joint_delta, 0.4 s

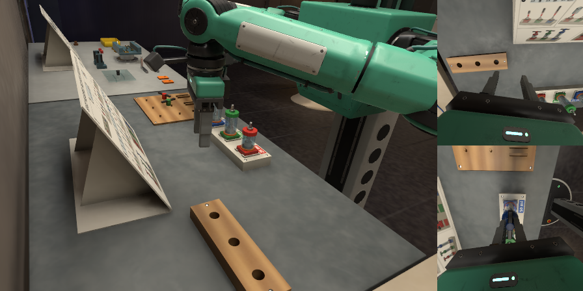R joints 98 47 -89 130 -82 91 -18, 425 -162 155, 1 0 -100, -98 -19 -1, 18. L joints 94 35 -83 88 -87 99 -142, 645 179 185, 0 0 -100, -26 -96 0, 49. Torso joints 580. Base. Camera 888 658 453, -45 -76 -48, -88 47 7

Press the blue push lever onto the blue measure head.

R498500498499501501498513 L501500500500501501500500 T499 B500500500
